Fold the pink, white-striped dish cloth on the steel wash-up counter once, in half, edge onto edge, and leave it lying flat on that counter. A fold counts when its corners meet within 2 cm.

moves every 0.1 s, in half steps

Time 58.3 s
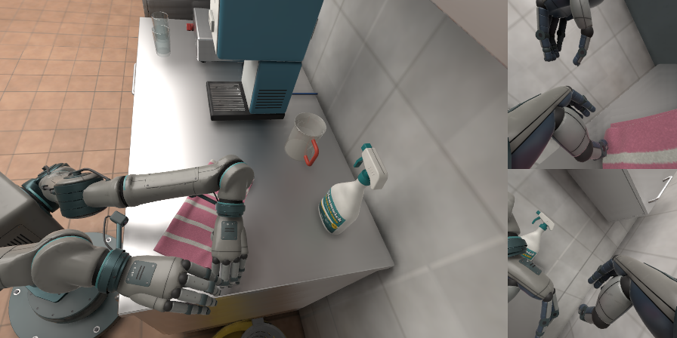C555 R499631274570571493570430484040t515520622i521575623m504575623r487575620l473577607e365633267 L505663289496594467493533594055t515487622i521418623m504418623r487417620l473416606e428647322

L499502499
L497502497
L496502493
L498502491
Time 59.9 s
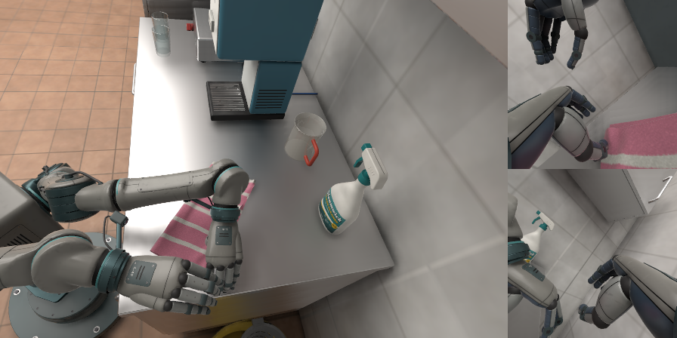C555 R499631274570571493570430484040t515520622i521575623m504575623r487575620l473577607e365633267 L503663286496594467493532594055t516488622i521418623m504418623r487417620l473416606e425646319

L500484500
L500476506t499499500
L502470520499494499500
L503466536497490497500
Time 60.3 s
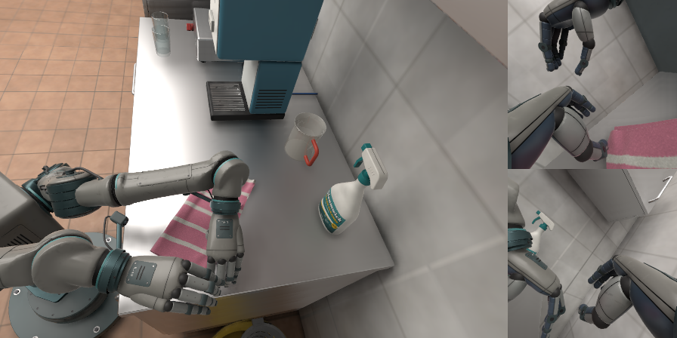C555 R499631274570571493570430484040t515520622i521575623m504575623r487575620l473577607e365633267 L503658289497594467491533594055t515487622i521418623m504418623r487417620l473416606e425645321

L503454557496486496500
L504444575496482496500
L505446585496478496500
L506450589497478494500
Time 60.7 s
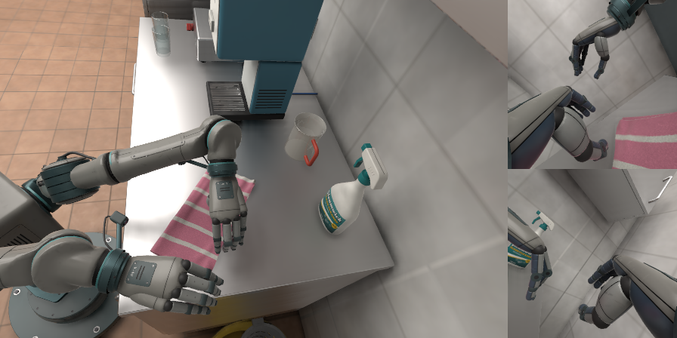C555 R499631274570571493570430484040t515520622i521575623m504575623r487575620l473577607e365633267 L504646305506593464479536591054t515487622i521418623m504418623r487417620l473416606e423640327

L504456591497478494500
L504460591497478494500
L504462594496476493500
L504466594496478493500
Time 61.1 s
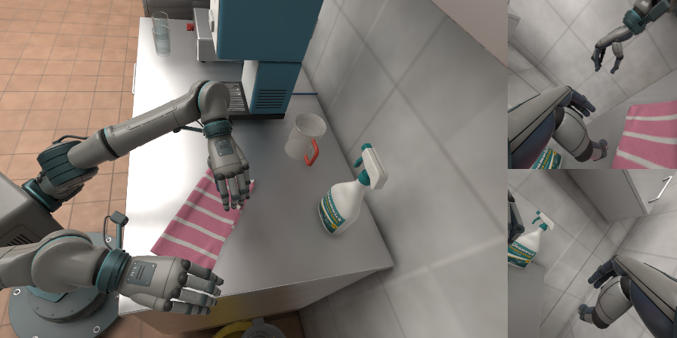C555 R499631274570571493570430484040t515520622i521575623m504575623r487575620l473577607e365633267 L505637326517591463465540585054t515487622i521418623m504418623r487417620l473416606e420635334

L504470596496478496500
L504474596496478496500
L504480591497478494500
L504486575497482494500
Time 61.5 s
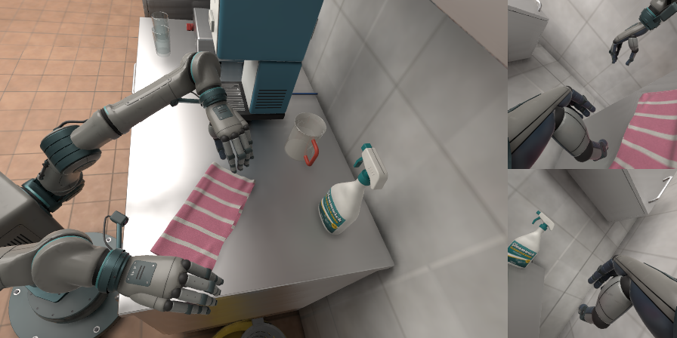C555 R499631274570571493570430484040t515520622i521575623m504575623r487575620l473577607e365633267 L507632346526590464454544577054t515487622i521418623m504418623r487417620l473416606e420633342

L503492557499486496500
L502496541499490499500
L501498518
hold
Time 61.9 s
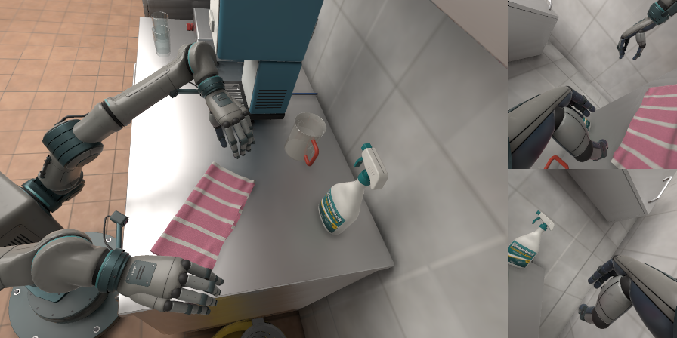C555 R499631274570571493570430484040t515520622i521575623m504575623r487575620l473577607e365633267 L507631353529589465450546574054t515487622i521418623m504418623r487417620l473416606e420632345

hold
L500500500
hold
hold
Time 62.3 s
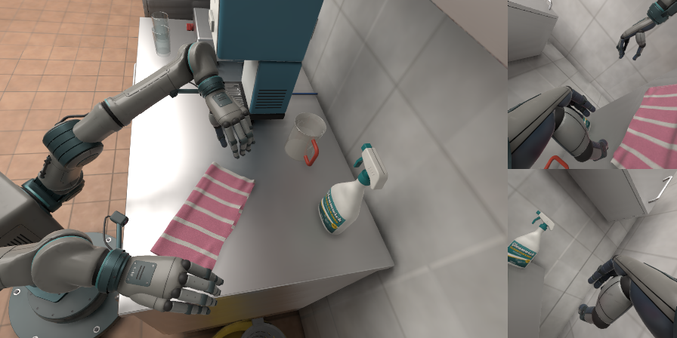C555 R499631274570571493570430484040t515520622i521575623m504575623r487575620l473577607e365633267 L507631353529589465450545574054t515487622i521418623m504418623r487417620l473416606e420632345

hold
hold
hold
hold
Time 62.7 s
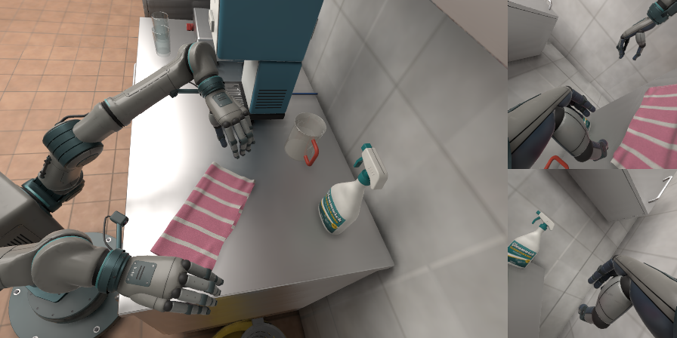C555 R499631274570571493570430484040t515520622i521575623m504575623r487575620l473577607e365633267 L507631353529589465450545574054t515487622i521418623m504418623r487417620l473416606e420632345

done
